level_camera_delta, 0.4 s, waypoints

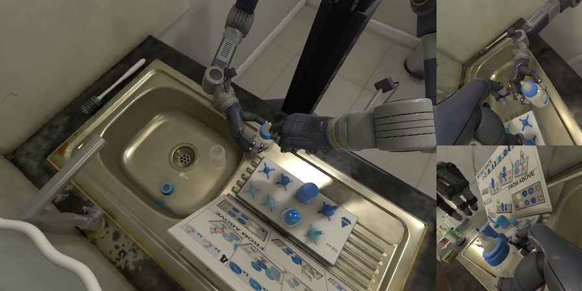R 116 624 305, 91 26 -33, -34 0 -94, 48, tips 15 14 124, 21 77 125, 4 77 125, -12 78 121, -27 73 109. L 160 511 232, 0 100 0, 86 0 -50, 58, tips 15 -10 124, 23 -83 125, 6 -83 125, -10 -40 66, -21 -39 59. Base. Camera 835, -3 91 41, 100 4 0

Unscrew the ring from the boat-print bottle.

R500500500500500500485t501541488i499478495m501486496r500495499l500500500 L482505528500529500501t500500500i500500500m500500500r500500499l500500500 B500500500
